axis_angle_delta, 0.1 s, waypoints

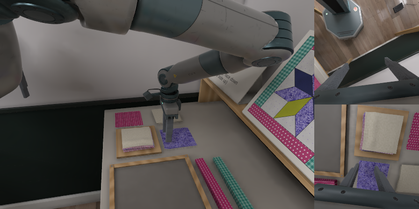R 457 -380 52, -1 1 -100, 95 30 0, 54. L 443 276 193, 0 0 -100, 0 100 0, 128. Base. Camera -222 -438 598, 85 13 -51, 15 -99 1

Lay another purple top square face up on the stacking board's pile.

right position: 1.4 -4.8 -3.0; rotation: -0.80 0.04 -0.60 1.0
left position: 0.0 0.1 0.0; rotation: -0.37 -0.93 -0.04 0.1
base: 0.0 0.0 0.0
